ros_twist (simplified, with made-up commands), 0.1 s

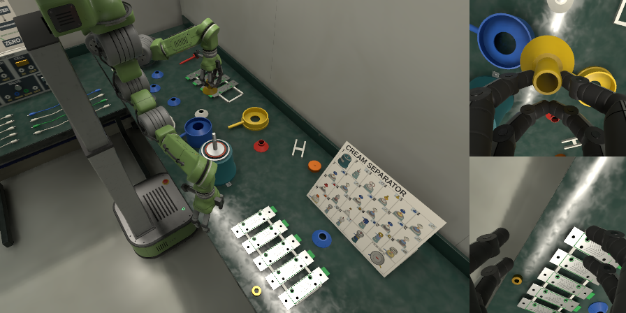R 97 -643 987, 0 0 -100, 86 51 0, 79, tips 19 -47 147, 18 48 147, -18 48 147, -18 -48 147. L 445 -114 1070, 0 1 -100, 96 30 0, 19, tips 18 17 146, 18 -19 146, -18 -3 146, -18 7 146. Base. Camera -102 -1126 1919, 35 54 -77, 83 -56 -2

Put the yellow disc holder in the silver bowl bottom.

right_twist: {linear: {x: 0.000, y: 0.000, z: 0.000}, angular: {x: 0.00, y: 0.00, z: 0.00}}
right_gripper: {position: 0.079}
right_thumb: {thumb_x: 0.000, thumb_y: 0.000, thumb_z: 0.000}
right_index: {index_x: 0.000, index_y: 0.000, index_z: 0.000}
right_middle: {middle_x: 0.000, middle_y: 0.000, middle_z: 0.000}
right_ring: {ring_x: 0.000, ring_y: 0.000, ring_z: 0.000}
left_twist: {linear: {x: -0.083, y: -0.149, z: 0.017}, angular: {x: 0.01, y: -0.04, z: -0.19}}
left_gripper: {position: 0.004}
left_thumb: {thumb_x: 0.000, thumb_y: 0.000, thumb_z: 0.000}
left_index: {index_x: 0.000, index_y: 0.000, index_z: 0.000}
left_middle: {middle_x: 0.000, middle_y: 0.000, middle_z: 0.000}
left_ring: {ring_x: 0.000, ring_y: 0.000, ring_z: 0.000}
cmd_vel: {linear: {x: 0.000, y: 0.000}, angular: {z: 0.00}}
